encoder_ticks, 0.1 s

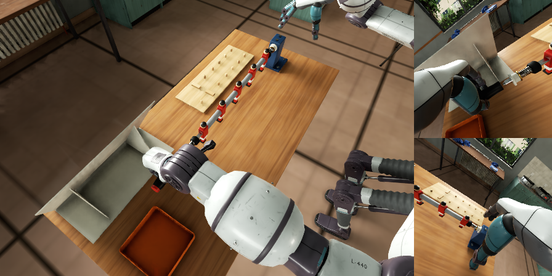R joints 112 33 -48 120 56 -115 63, 690 -75 1064, 0 0 -100, 100 0 0, 119, tips 21 -14 152, 30 130 154, 6 130 155. L joints -26 102 62 81 94 -54 3, 777 674 932, 0 0 -100, -100 -1 0, 24, tips 22 -34 153, 33 -79 154, 9 -78 154. Torso joints 289. Camera 502 851 1619, 30 -45 -84, -82 -57 1
3327,2420,1505,3409,2688,737,2769,119,21,-14,152,30,130,154,6,130,155,1754,3205,2755,2975,3117,1436,2080,24,22,-34,153,33,-79,154,9,-78,154,289

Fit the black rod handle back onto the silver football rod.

3327,2420,1505,3409,2688,737,2769,119,21,-14,152,30,130,154,6,130,155,1755,3205,2754,2981,3116,1437,2082,9,24,-61,145,32,-65,150,8,-64,149,289
